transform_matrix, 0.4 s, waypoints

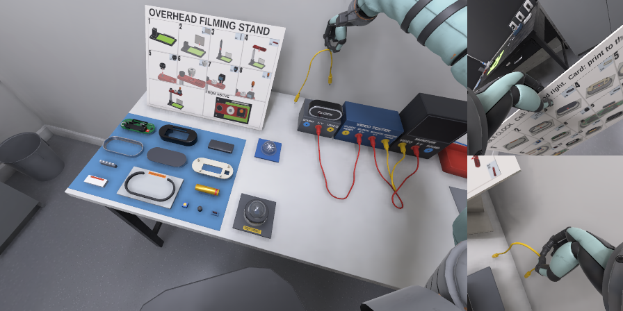R 655 -446 1020, -1 -10 -99, 100 -5 0, 0, tips 14 29 91, 17 40 91, 6 37 58. L -127 631 768, -1 -1 -100, -1 -100 1, 0, tips 13 -38 103, 17 -47 104, 3 -48 105. Base. Head -14 46. Camera 155 -20 1317, 55 -17 -82, -24 -97 4
right matrix: 0.053 0.999 -0.009 0.655 0.993 -0.054 -0.102 -0.446 -0.103 -0.004 -0.995 1.020; gripper: 0.000; thumb: 0.014 0.029 0.091; index: 0.017 0.040 0.091; middle: 0.006 0.037 0.058
left matrix: 1.000 -0.005 -0.005 -0.127 -0.005 -1.000 -0.012 0.631 -0.005 0.012 -1.000 0.768; gripper: 0.000; thumb: 0.013 -0.038 0.103; index: 0.017 -0.047 0.104; middle: 0.003 -0.048 0.105
base: 0.000 0.000 0.000
head: -0.250 0.798

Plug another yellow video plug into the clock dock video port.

right matrix: 0.054 0.999 -0.006 0.626 0.997 -0.054 -0.048 -0.489 -0.048 -0.003 -0.999 1.075; thumb: 0.015 0.031 0.090; index: 0.017 0.037 0.090
left matrix: 1.000 -0.005 -0.004 -0.127 -0.005 -1.000 -0.011 0.631 -0.004 0.011 -1.000 0.768; thumb: 0.016 -0.063 0.089; index: 0.017 -0.029 0.095; middle: 0.004 -0.037 0.100
